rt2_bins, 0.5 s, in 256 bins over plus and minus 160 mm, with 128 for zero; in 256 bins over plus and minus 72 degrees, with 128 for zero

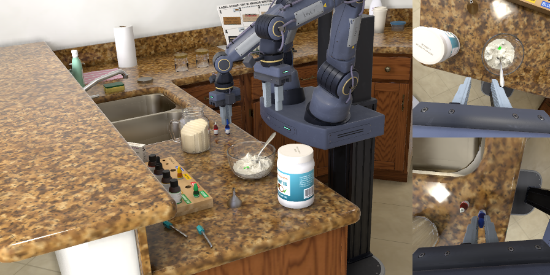R 372 -50 52, 0 0 -100, -99 -15 0, 11. L 413 370 238, 0 1 -100, 17 -99 -1, 38. Base. Camera 1157 1656 732, -35 -86 -37, -91 40 -7

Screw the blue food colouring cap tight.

0 128 128 131 128 128 128 187 128 128 128 128 128 128 166 128 128 128
